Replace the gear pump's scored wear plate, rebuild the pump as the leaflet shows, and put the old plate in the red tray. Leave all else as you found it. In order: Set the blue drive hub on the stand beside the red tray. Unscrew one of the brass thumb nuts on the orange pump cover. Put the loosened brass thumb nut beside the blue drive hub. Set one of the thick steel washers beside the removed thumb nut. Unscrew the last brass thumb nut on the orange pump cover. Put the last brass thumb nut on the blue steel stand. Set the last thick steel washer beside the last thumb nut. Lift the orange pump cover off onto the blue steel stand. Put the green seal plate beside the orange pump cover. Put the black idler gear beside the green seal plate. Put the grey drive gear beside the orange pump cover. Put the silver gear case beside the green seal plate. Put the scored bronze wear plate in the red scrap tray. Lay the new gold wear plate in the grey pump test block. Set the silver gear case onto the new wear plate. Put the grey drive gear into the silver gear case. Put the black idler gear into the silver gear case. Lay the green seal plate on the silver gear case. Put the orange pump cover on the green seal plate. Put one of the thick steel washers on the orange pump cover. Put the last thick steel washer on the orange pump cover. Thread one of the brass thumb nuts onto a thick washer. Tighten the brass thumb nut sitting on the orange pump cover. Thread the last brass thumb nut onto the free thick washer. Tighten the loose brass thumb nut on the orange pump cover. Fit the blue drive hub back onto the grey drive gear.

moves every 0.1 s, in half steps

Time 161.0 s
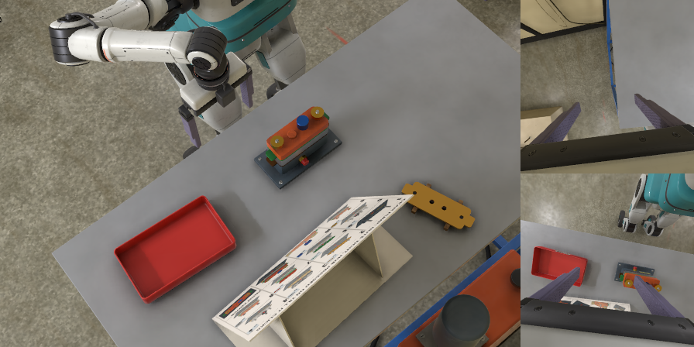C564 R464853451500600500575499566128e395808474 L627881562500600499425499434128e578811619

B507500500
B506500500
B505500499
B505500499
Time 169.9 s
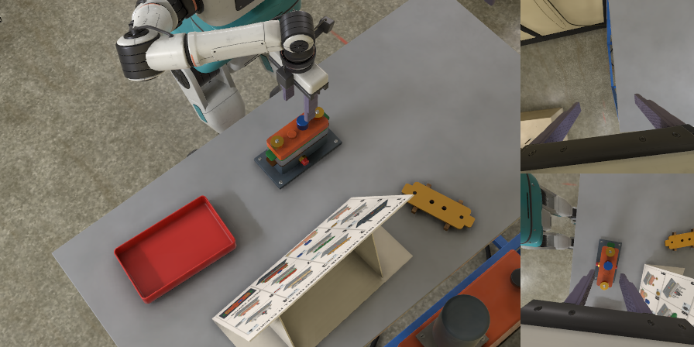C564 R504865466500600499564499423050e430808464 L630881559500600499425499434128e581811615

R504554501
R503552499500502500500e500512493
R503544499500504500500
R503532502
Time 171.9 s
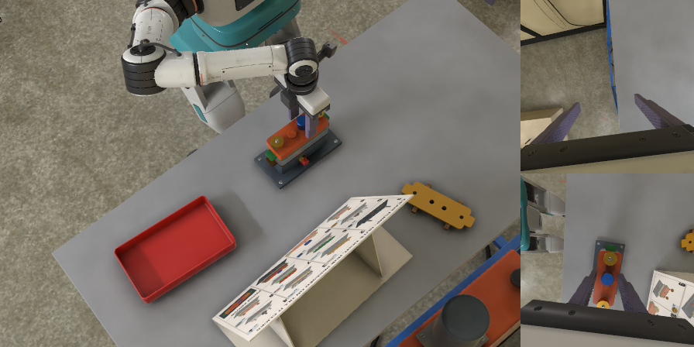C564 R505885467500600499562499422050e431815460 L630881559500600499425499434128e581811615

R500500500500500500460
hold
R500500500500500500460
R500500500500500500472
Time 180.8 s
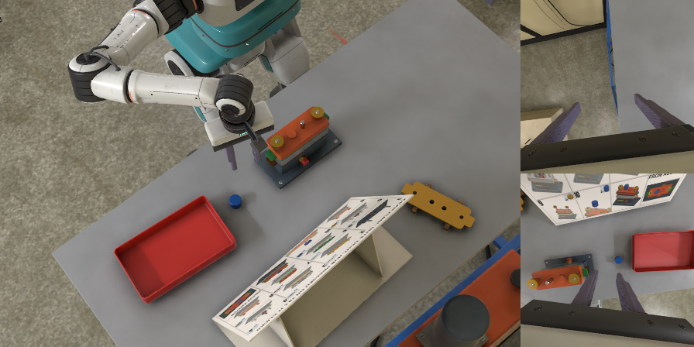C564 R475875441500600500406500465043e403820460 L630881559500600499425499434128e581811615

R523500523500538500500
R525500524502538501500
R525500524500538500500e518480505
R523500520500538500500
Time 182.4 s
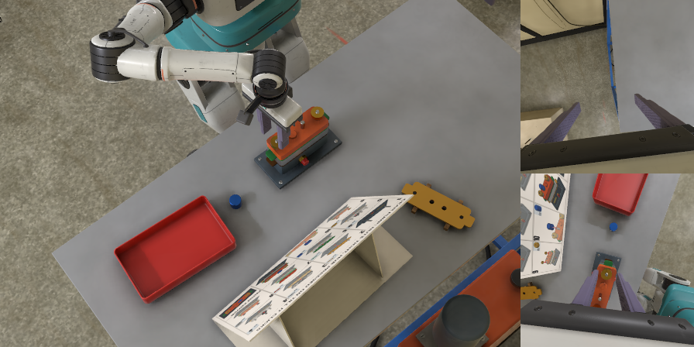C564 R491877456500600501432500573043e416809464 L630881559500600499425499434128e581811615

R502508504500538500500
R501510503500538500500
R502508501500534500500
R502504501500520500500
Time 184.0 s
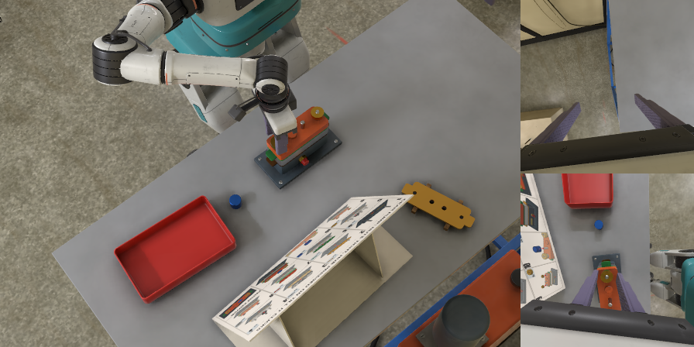C564 R491883456500600500459500591043e416810463 L630881559500600499425499434128e581811615

R503518499
R502510501
hold
hold
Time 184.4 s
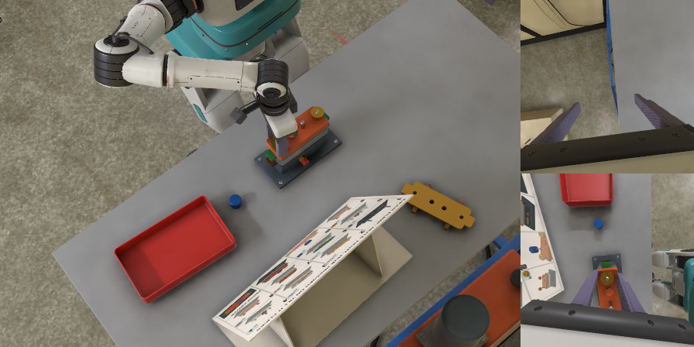C564 R492885456500600500460500591043e417811462 L630881559500600499425499434128e581811615

hold
R500500500500500500460
R500500500500500500460
R500500500500500500460
hold
R500500500500500500490
R500500500500500500490
R500500500500500500490
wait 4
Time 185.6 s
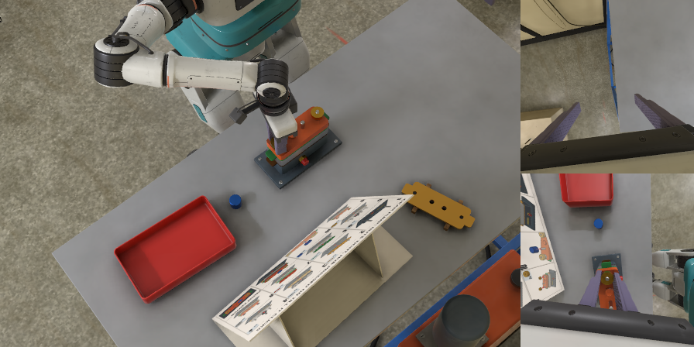C564 R492885456500600500460500592028e417811462 L630881559500600499425499434128e581811615

R500500500500492500500
R500500500500482500500
R500500500500470500500
R500500500500460500500
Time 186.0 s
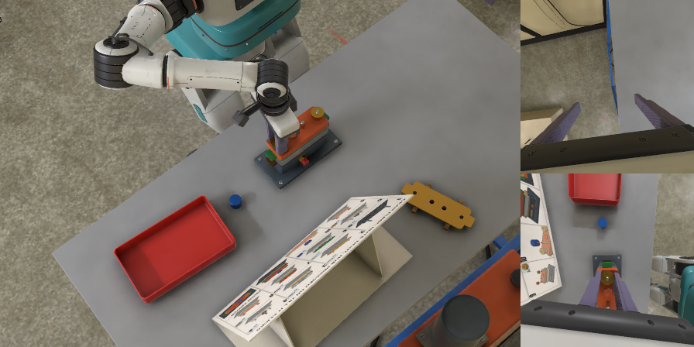C564 R492885456500600500448500586028e417812462 L630881559500600499425499434128e581811615

R500500500500444500500
R500498500500428500500
R500500500500412500500
R500500500500400500500
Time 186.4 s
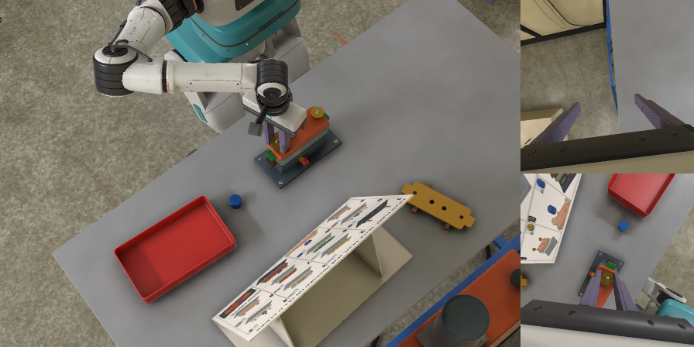C564 R492885456500600500412500547028e416815460 L630881559500600499425499434128e581811615

R500500500500396500500e500516493
R500498500500396500500
R499498502500396500500
R499498502500396500500
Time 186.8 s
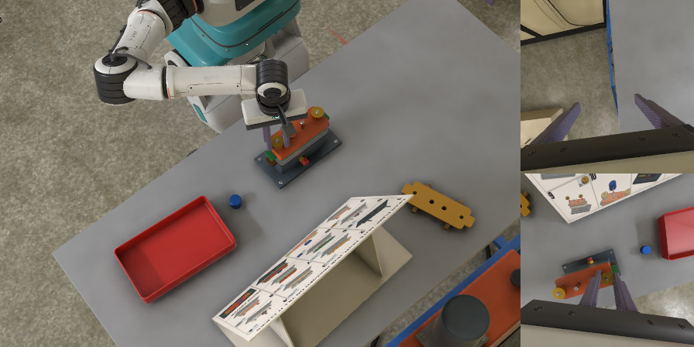C564 R491885456500600500405500469028e416820458 L630881559499600499425499434128e581811615

R499498502500396500500e502512494
R500498500500396500500
R500498500500396500500
R500498500500396500500e502512494
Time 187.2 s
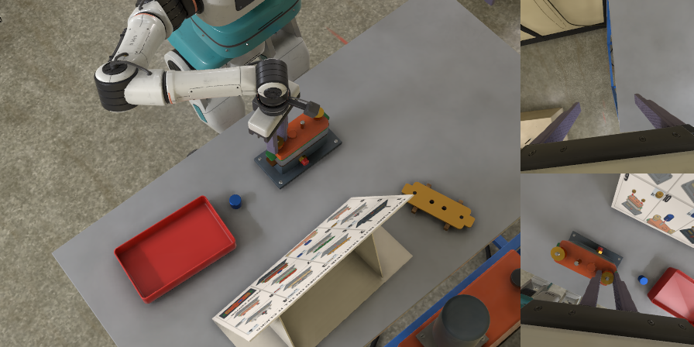C564 R491885456500600500456500410027e416823456 L630881559500600499425499434128e581811615

R500498500500396500500
R500498500500400500500
R500498500500418500500
R500498500500440500500e500502500
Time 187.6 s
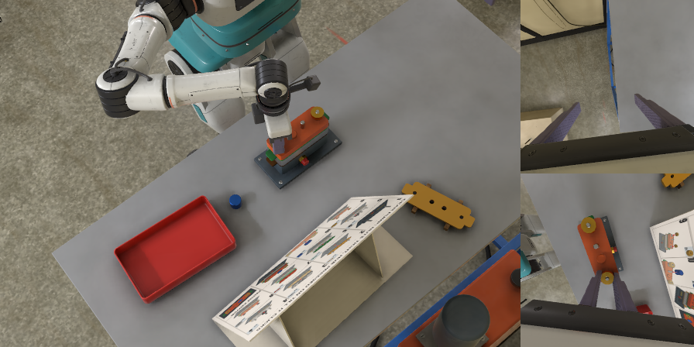C564 R491885456500600500527500404027e416826455 L630881559500600499425499434128e581811615

R499498502500468500500
hold
hold
hold
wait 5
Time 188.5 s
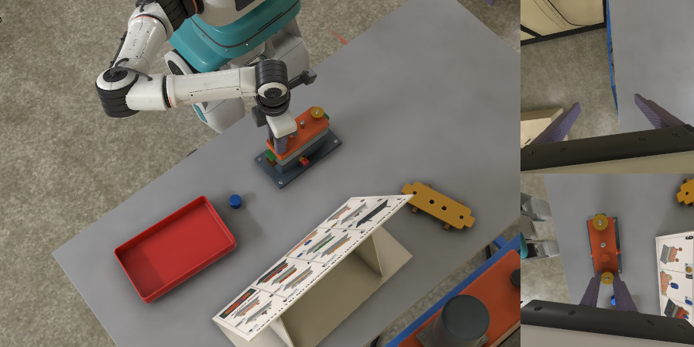C564 R491885456500600500540500408027e416826455 L630881559500600499425499434128e581811615

R499498502500484500500
R499498502500464500500
R499498502500444500500
R500498500500428500500
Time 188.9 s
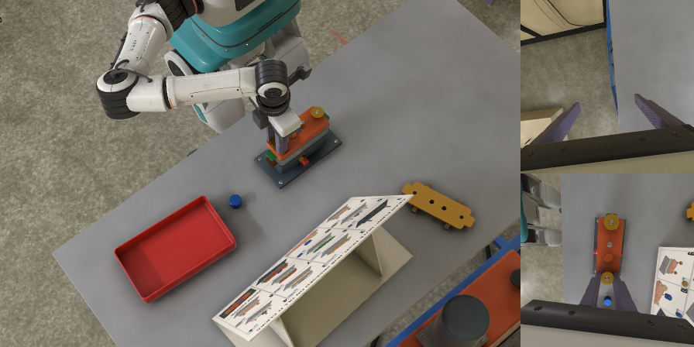C564 R491885456500600500562500422027e416827454 L630881559500600499425499434128e581811615

R500498500500418500500
R500498500500412500500e501504498
R499498502500410500500
R499498502500408500500
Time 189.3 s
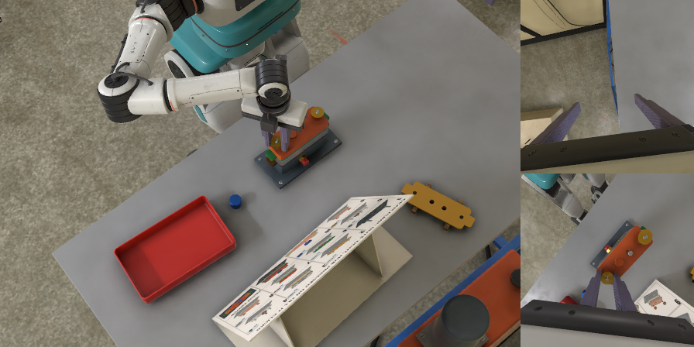C564 R491885455500600500597500476027e417829454 L630881559500600499425499434128e581811615

R499498502500408500500
R497498501500408500500e501506498
R497498501500408500500
R497498501500410500500
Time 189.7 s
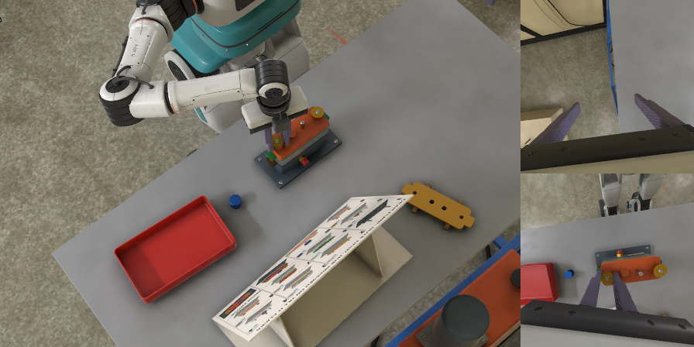C564 R491885455500600500589500545027e417831453 L630881559499600499425499434128e581811615

R497498501500410500500
R497498501500412500500e499504497
R497498501500426500500
R497498501500444500500
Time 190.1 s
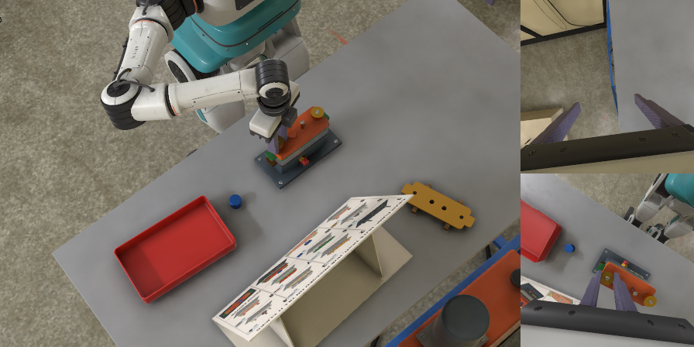C564 R492885456500600500544500590027e418833452 L630881559500600499425499434128e581811615

R497498501500468500500
hold
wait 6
R497498501500502500514
hold
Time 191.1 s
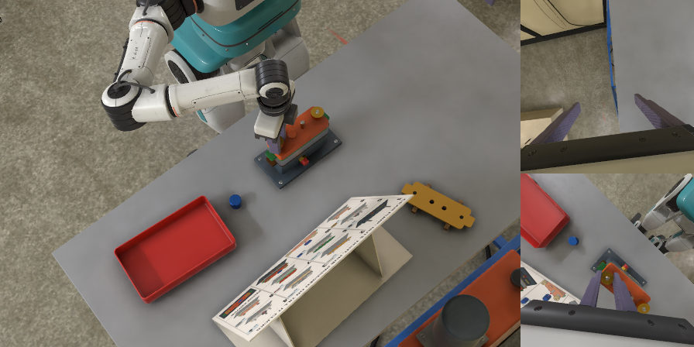C564 R492885456500600500531500595027e418834452 L630881559500600499425499434128e581811615

hold
hold
hold
hold
hold
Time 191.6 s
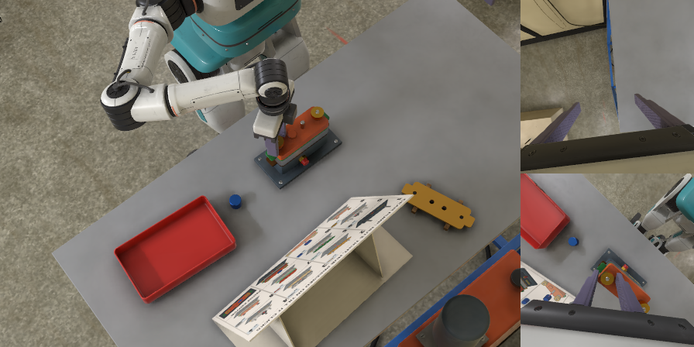C564 R491885456500600500531500595041e418833452 L630881559500600499425499434128e581811615

hold
R500500500500528500500
R500500500500558500500
R500500500500578500500
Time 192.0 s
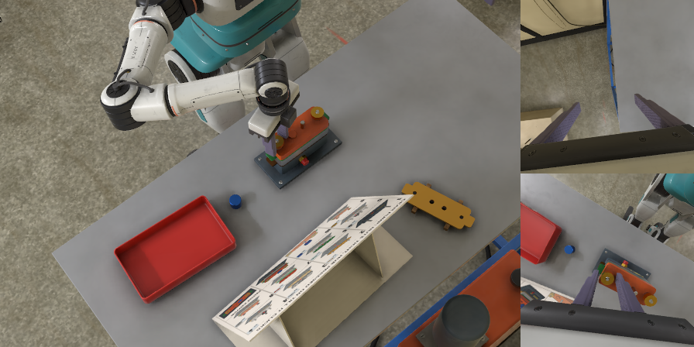C564 R491885456500600500558500582041e418833452 L630881559500600499425499434128e581811615

R500500500500592500500e497486505
R500500500500600500500
R502498501500602500500
R500500500500600500500
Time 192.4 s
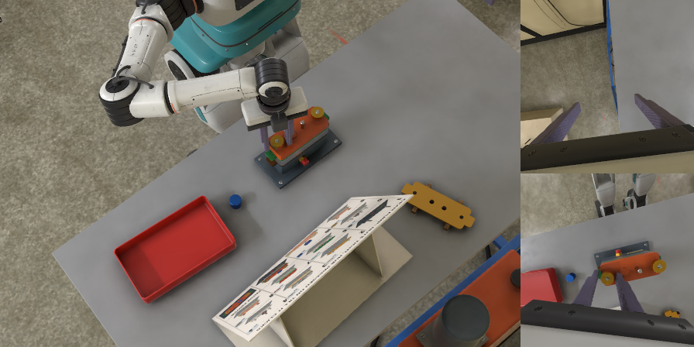C564 R491885456500600500598500519041e417831453 L630881559500600499425499434128e581811615

R500500500500600500500e497486505
R500500500500600500500
R500500500500600500500
R500500500500602500500e497488505
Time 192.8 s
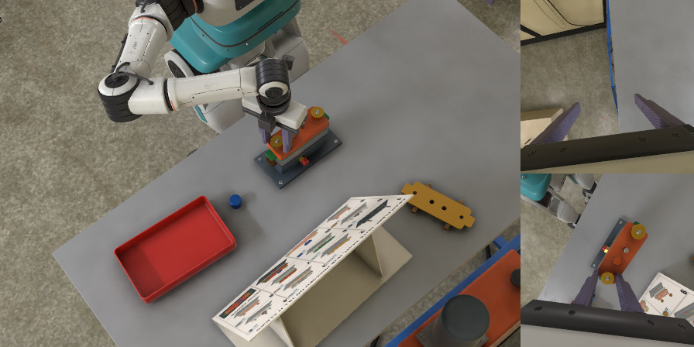C564 R491885456500600500584500445041e417829454 L630881559500600499425499434128e581811615

R500500500500602500500
R500500500500600500500
R500500500500600500500e496486507
R500500500498600499500
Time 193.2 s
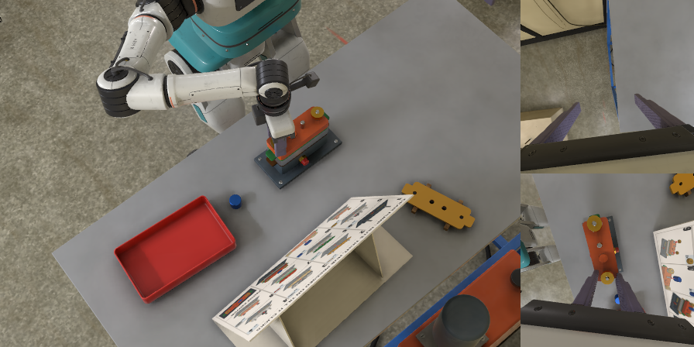C564 R491885456499600500521500402041e417826455 L630881559500600499425499434128e581811615

R500500500498600499500
R500500500500600500500e497486505
R500500500500600500500
R500500500500600500500
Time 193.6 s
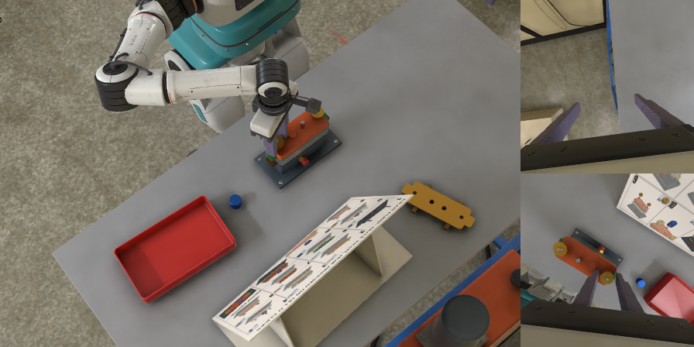C564 R491885456499600500447499415041e416823456 L630881559500600499425499434128e581811615

R500500500500600500500e497484508
R500500500500602500500
R500500500500602500500
R500502500500600500500
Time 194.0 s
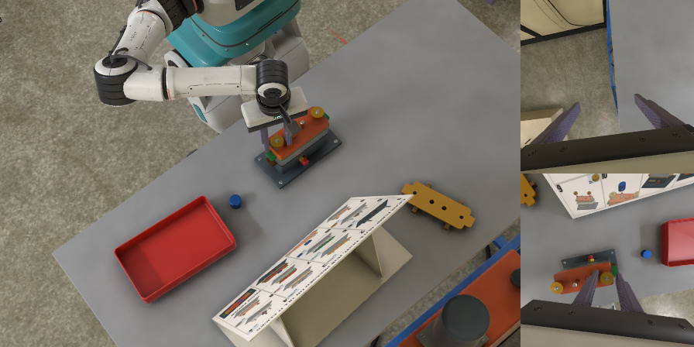C564 R491885456500600500403500477041e416820458 L630881559500600499425499434128e581811615

R500500500500600500500e498480511
R499500502500600500500
R500498500500600500500
R500500500500600500500
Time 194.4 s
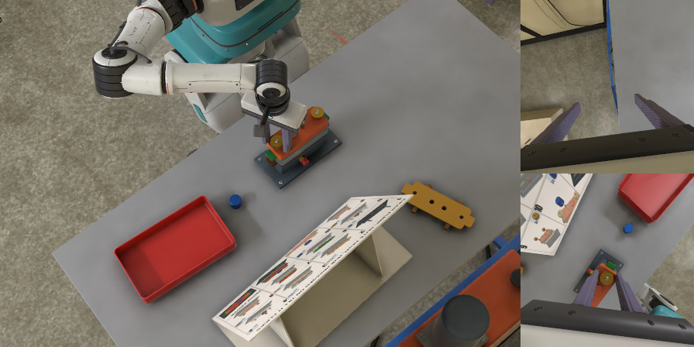C564 R491885456500600501414500552041e416816460 L630881559500600499425499434128e581811615

R500500500499598502500e504478512
R500500500499586502500
R500500500500568500500
R500500500500546500500
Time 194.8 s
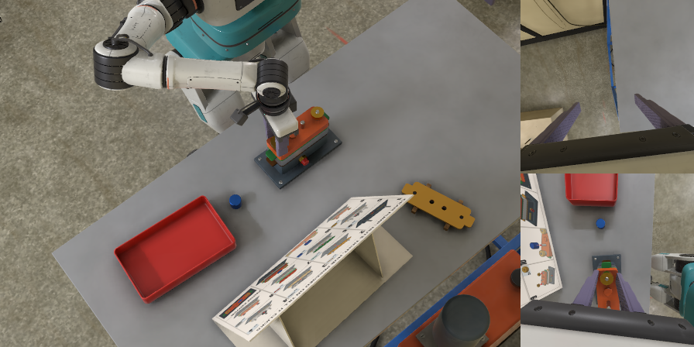C564 R491885456500600500458500591041e416812462 L630881559500600499425499434128e581811615

R500500500500528500500
hold
R500500500500502500500
hold
hold
R500500500500500500460
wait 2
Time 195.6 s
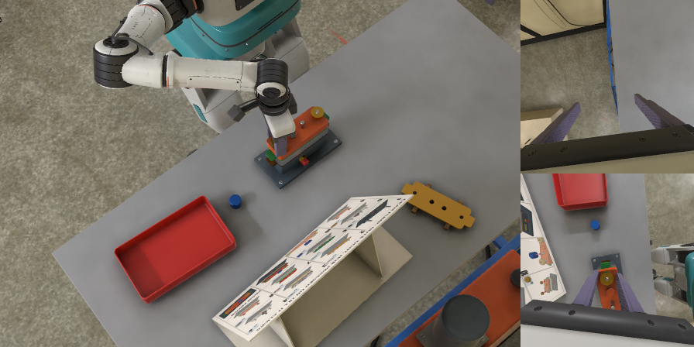C564 R491885456500600500466500594041e417812462 L630881559500600499425499434128e581811615

hold
hold
hold
hold
hold
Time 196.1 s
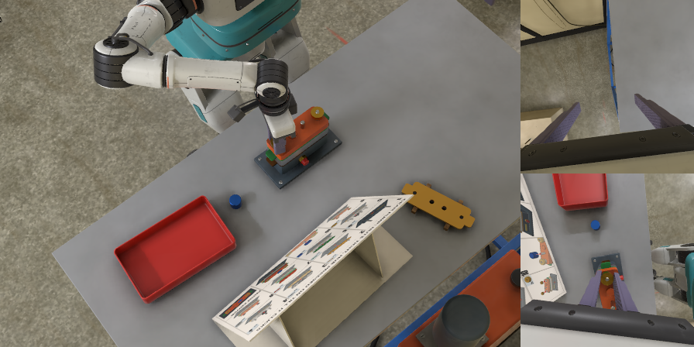C564 R491885456500600500466500594028e417812462 L630881559500600499425499434128e581811615

R502500501500478500500
R502498501500452500500
R502498501500426500500e497510493
R502498501500406500500
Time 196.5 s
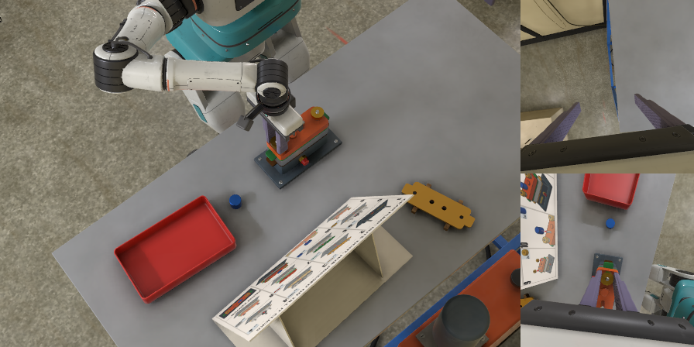C564 R491885456500600500430500571027e416813461 L630881559500600499425499434128e581811615

R499498502500396500500
R499498502500394500500
R501498503500394500500e500516493
R501498503500394500500
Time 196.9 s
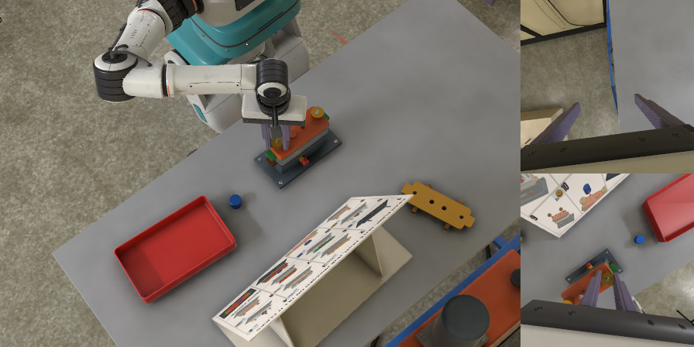C564 R491885456500600500400500498027e416818459 L630881559499600499425499434128e581811615

R501498503502394501500
R499498502502394501500e500514493
R499498502500394500500
R499498502500396500500
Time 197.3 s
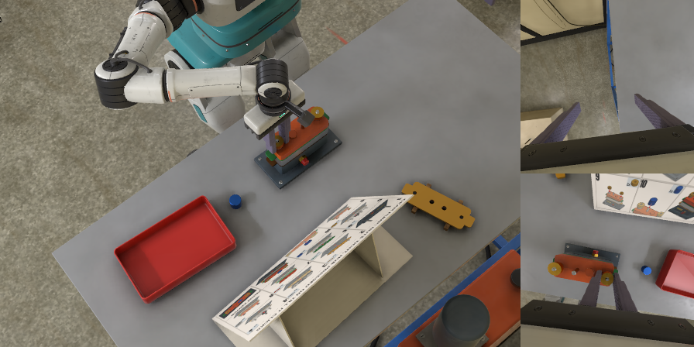C564 R491885456500600500432500426027e416821457 L630881559499600499425499434128e581811615

R499498502500396500500
R497498501500396500500e501510496
R497498501500394500500
R497496501500394500500
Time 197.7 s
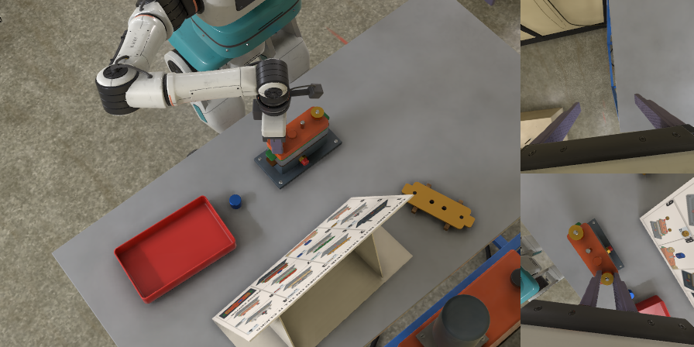C564 R491885456500600500507500400027e416824455 L630881559500600499425499434128e581811615

R497496501500396500500
R496496499500396500500e501508496
R496496499500396500500
R496496499500396500500
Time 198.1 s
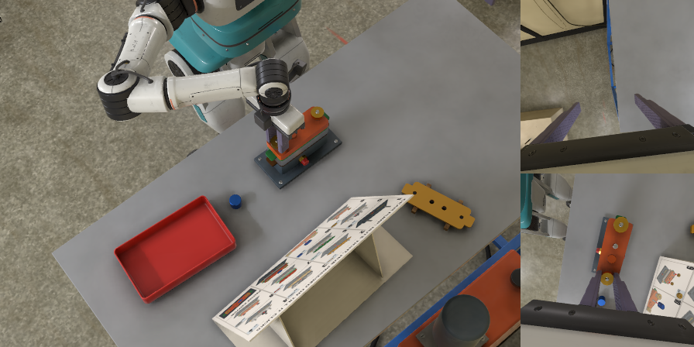C564 R491885456500600500576500435027e417827454 L630881559500600499425499434128e581811615

R497496498500394500500
R497496498500394500500e501508498
R497496498500396500500
R498496499500396500500
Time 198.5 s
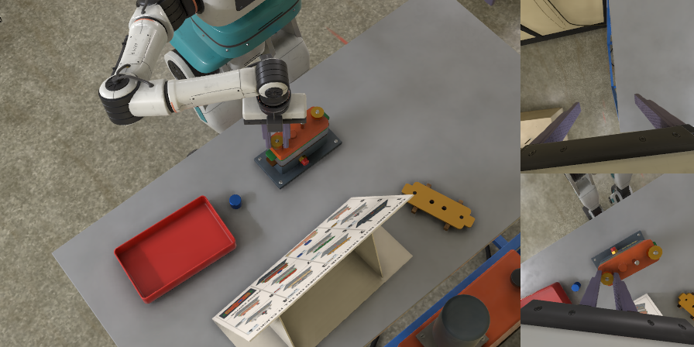C564 R491885456500600500599500511027e417830453 L630881559499600499425499434128e581811615

R498496499500396500500e502508497
R498496499500396500500
R499496497500396500500
R499496497500398500500e501506498
